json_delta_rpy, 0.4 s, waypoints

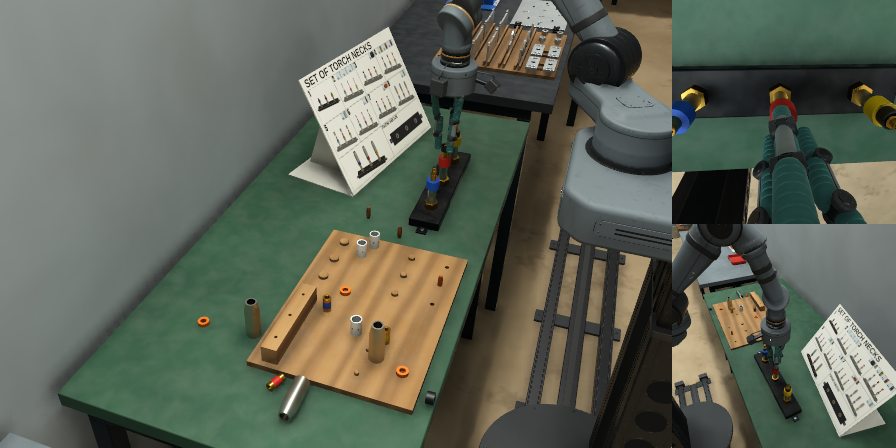R 431 -236 130, 0 0 -100, 68 -74 0, 20. Base. Camera 165 1161 892, 29 -76 -58, -93 -36 0

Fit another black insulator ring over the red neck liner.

{"arm": {"position": {"x": 0.2, "y": -0.1, "z": -4.2}, "rotation": {"roll": 0.0, "pitch": -0.1, "yaw": 0.1}, "grip": 0.00}}
